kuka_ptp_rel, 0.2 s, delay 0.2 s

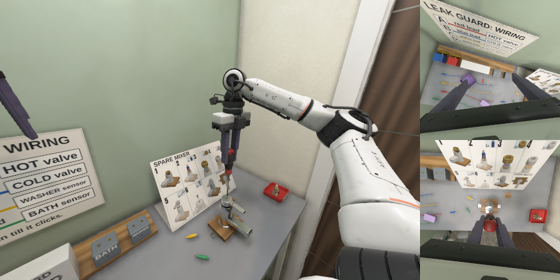R joints 142 69 -116 93 -73 110 32, 407 -436 321, 4 -1 -100, -17 -99 0, 31. L joints 124 7 -81 47 98 -106 65, 567 63 459, 31 -8 -95, 33 -93 18, 128. Torso joints 391. Base. Camera 136 -66 552, 66 -67 -33, -71 -70 0

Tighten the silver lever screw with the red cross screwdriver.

R: PTP_REL {A1 -1.50, A2 -0.12, A3 1.35, A4 -1.11, A5 0.64, A6 0.49, A7 -22.42}
R: GRIP(0.1)
L: PTP_REL {A1 -0.09, A2 0.16, A3 0.00, A4 0.34, A5 0.01, A6 0.07, A7 0.17}
SET_torso({t1 0.9})
